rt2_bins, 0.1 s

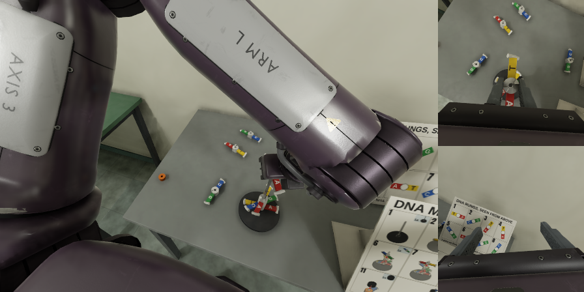R 509 -668 456, 91 36 -20, 41 -80 43, 110. L 418 19 248, 42 23 -88, 48 -88 0, 27. Base. Head 26 47. Camera 125 31 620, 61 30 -73, 44 -90 0

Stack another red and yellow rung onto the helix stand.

0 128 128 128 128 128 128 0 129 128 127 128 128 128 255 128 128 128 128 128
